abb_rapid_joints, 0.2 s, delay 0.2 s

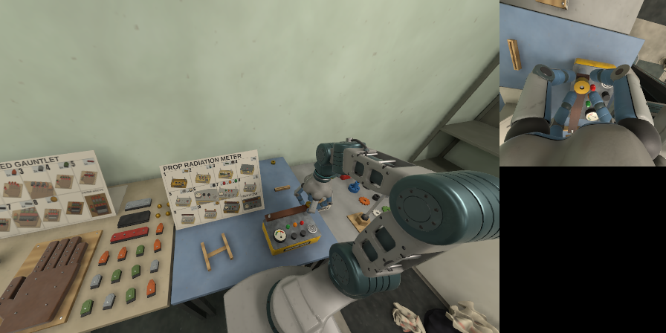R joints 81 -73 -8 129 0 59 -155, 345 -201 147, 0 0 -100, -83 55 0, 42, tips 0 -30 157, 31 0 158, 0 30 157, -30 0 158. Torso joints 591. Base. Camera 20 142 724, 71 -19 -68, -25 -97 0
MoveAbsJ [81.4,-73.1,-8.5,128.8,-0.3,59.5,-154.6], vmax, fine, tool0;
g_MoveTo 41.8;
Set_thumb [0.0,-30.3,157.4];
Set_index [30.9,0.0,157.8];
Set_middle [0.0,30.4,157.5];
Set_ring [-30.3,0.0,157.6];
Set_torso [591.2];
Set_base [0.0,0.0,0.0];

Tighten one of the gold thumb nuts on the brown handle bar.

MoveAbsJ [81.3,-73.1,-8.4,129.1,-0.3,59.1,-154.3], vmax, fine, tool0;
g_MoveTo 29.0;
Set_thumb [0.0,-23.0,157.4];
Set_index [22.5,0.0,157.9];
Set_middle [0.0,23.5,157.5];
Set_ring [-23.4,0.0,157.6];
Set_base [0.0,0.1,0.0];
